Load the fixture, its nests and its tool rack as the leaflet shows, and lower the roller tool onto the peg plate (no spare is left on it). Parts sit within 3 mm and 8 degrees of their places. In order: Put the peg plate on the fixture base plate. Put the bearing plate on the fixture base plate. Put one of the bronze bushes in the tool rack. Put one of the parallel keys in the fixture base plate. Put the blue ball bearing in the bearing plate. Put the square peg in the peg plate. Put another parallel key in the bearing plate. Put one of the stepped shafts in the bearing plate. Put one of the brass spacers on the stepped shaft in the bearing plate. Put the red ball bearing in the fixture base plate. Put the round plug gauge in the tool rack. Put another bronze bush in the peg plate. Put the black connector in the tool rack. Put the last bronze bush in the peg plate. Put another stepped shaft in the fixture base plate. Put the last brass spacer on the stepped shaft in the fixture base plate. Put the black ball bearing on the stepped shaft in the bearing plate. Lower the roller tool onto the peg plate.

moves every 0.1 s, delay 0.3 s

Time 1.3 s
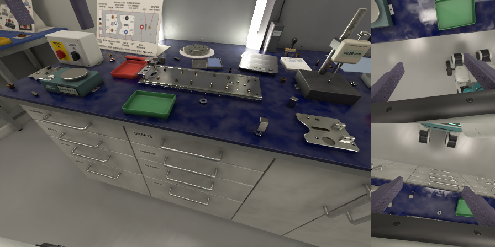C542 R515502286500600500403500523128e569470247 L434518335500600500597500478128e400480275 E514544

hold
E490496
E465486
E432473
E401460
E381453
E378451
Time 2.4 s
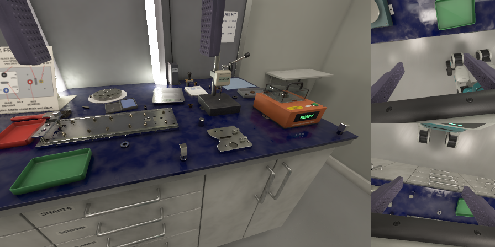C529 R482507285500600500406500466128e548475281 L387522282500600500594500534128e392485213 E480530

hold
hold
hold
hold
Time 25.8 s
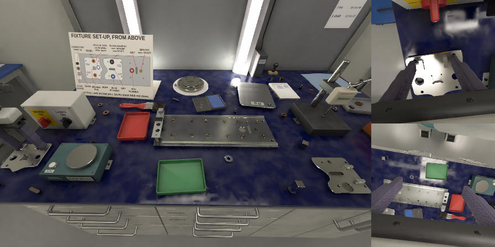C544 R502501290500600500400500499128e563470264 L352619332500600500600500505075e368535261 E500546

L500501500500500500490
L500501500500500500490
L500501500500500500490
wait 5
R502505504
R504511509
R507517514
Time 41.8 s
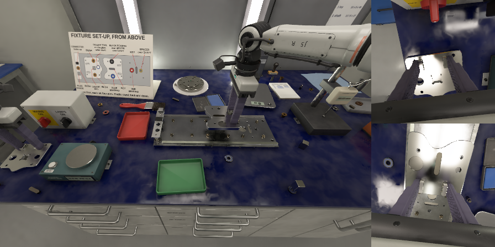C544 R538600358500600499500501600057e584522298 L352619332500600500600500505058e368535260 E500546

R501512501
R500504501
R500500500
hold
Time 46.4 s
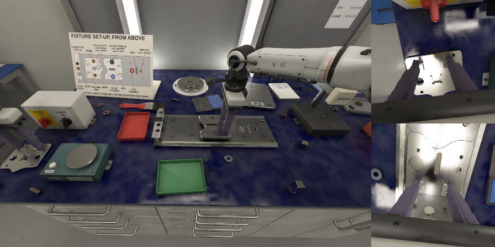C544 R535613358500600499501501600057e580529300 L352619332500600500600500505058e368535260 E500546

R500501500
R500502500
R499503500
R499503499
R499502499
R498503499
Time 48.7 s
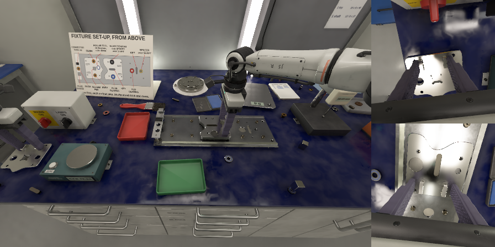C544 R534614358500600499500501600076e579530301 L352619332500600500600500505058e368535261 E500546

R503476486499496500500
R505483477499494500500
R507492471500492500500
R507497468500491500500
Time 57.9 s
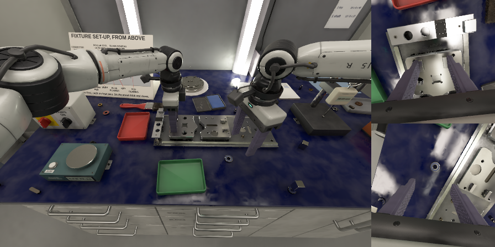C544 R541600326501600500471500596076e603518286 L485614358500600500502500600058e437532302 E500546

hold
L501503500500500500518
L501502500
hold
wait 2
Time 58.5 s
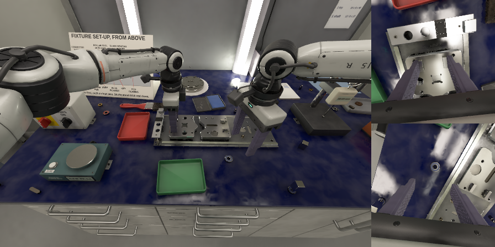C544 R542600326501600500471500596076e603518286 L485614358500600500502500600058e437532302 E500546

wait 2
L500495500
L500487500
L498477500
L495473499500501500500
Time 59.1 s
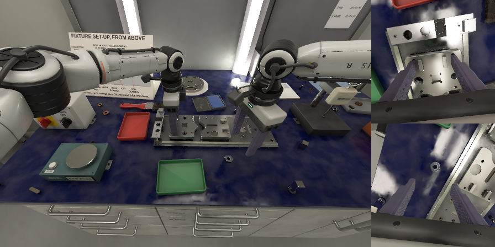C544 R541600326501600500471500596076e603518286 L485614358500600500502500600076e437532302 E500546

L487476498500504500500e487483498
L479483496499506500500e479485496
L474489494500507500500
L473493492500508500500
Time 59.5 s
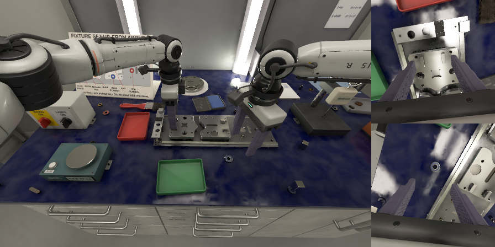C544 R541600326501600500471500596076e603518286 L484605358500600501502499600076e435528302 E500546

L478495493499507501500
L484497495499505501500
L492499497
hold
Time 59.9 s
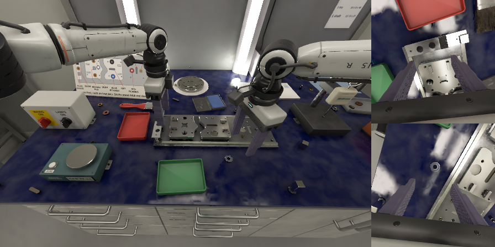C544 R541600326501600500471501596076e603518286 L474600355500600501513499599076e424522300 E500546

hold
hold
L495500497500502500474
L488500494500504500500
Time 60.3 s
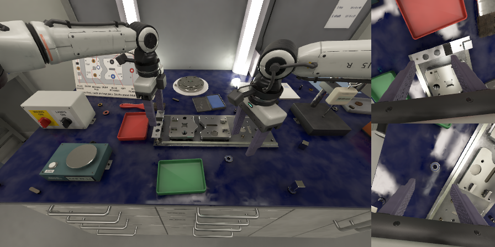C544 R542600326501600500471500596076e603518286 L469599354500600500517500598076e420522299 E500546

L480498491500505500500
L474497488500507500500
L467497485500509500500e467493486
L461498481500511500500e463493482
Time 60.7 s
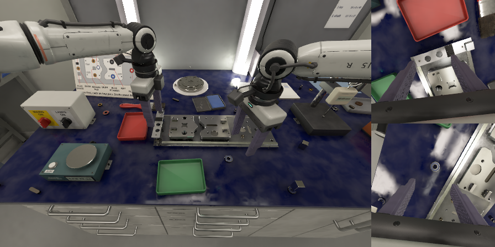C544 R541600326501600500471500596076e603518286 L467599353500600500520500598074e417521298 E500546

L459499478499511500500e460497479
L459500476499511500500e461500477
L458500477499512500500e464501475
L457500479499512500500
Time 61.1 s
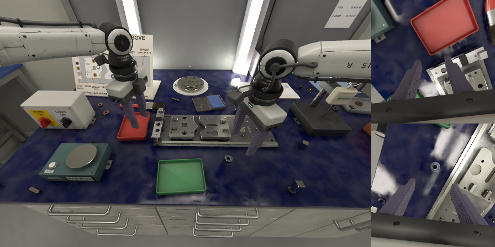C544 R541600326501600500471501596076e603518286 L453597346500600501533499594050e402518292 E500546

L456499479499511501500
L456497478499511501500
L458496478499511500500
L459495479500511500500
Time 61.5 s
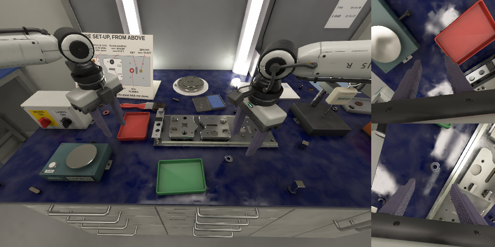C544 R541600326501600500471501596076e603518286 L434598336501600501550499587050e385519280 E500546

L458497478500511501500e477506465
L457500476499511501500e479507464
L457502476499511500500
L457502476499511500500
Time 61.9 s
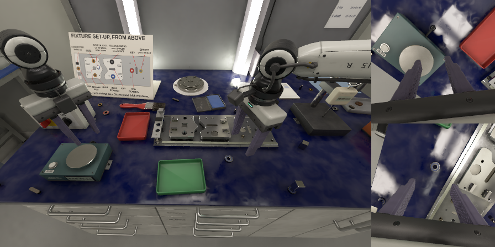C544 R541600326500600500471500596076e603518286 L415596326501600501564499577050e372523265 E500546

L457503478499511501500
L458504480500511501500
L458505481500511501500
L458507482499511501500
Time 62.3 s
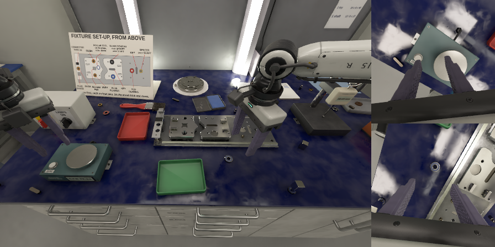C544 R542600326501600500471500596076e603518286 L396597315501600501576499565050e363528248 E500546

L458511484499510501500
L457513486500510500500
L457514487500510500500
L458515488500509501500
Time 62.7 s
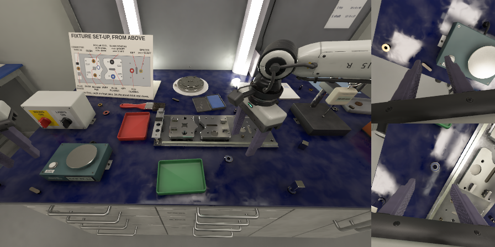C544 R541600326501600500471500596076e603518286 L377599307500600500586499551050e360535234 E500546

L463515488500508501500
L468514489500507501500
L476510491500505501500
L484506493500504501500
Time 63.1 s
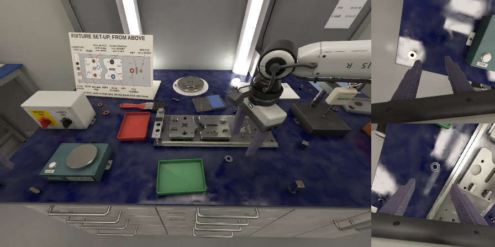C544 R542600326501600500471500596076e603518286 L358605300501600500593499538050e359539226 E500546

L492503496
Le501504499
L500500500
hold
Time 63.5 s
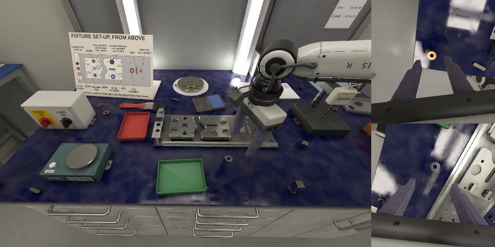C544 R542600326501600500471500596076e603518286 L347610296500600500596500529050e359540222 E500546

L500500500500500500488
L500502501
L500505502
L501507502
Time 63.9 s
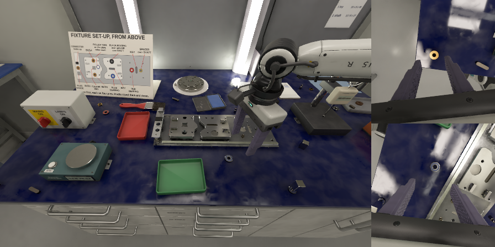C544 R541600326501600500471500596076e603518286 L347609296500600500596500529050e360541222 E500546

L501509502
L501512503
L500514504
L500512503
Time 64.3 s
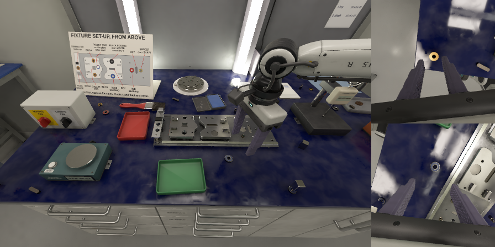C544 R541600326501600500471500596076e603518286 L347611296500600500596500529038e359540223 E500546

L501510502500499500500
L501508502
L501505501
hold
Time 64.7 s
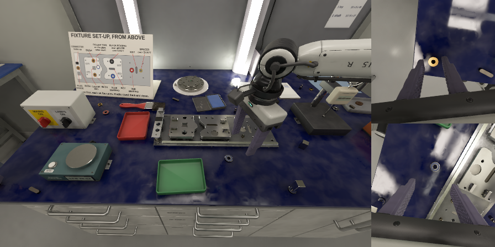C544 R541600326501600500471500596076e603518286 L347617298500600500596500529038e359540224 E500546

L500501500
hold
hold
hold
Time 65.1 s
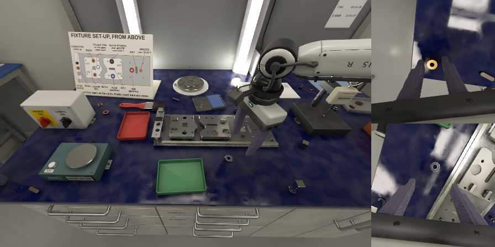C544 R541600326501600500471500596076e603518286 L348619298500600500595500530038e359539225 E500546

L499500499
hold
L499501499
hold
hold
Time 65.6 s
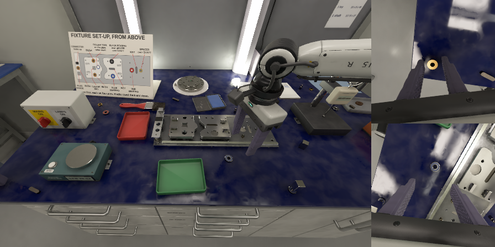C544 R541600326501600500471500596076e603518286 L347619298500600500595500530038e359539225 E500546

hold
L500500500500500500495
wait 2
L500500500500500500495
hold
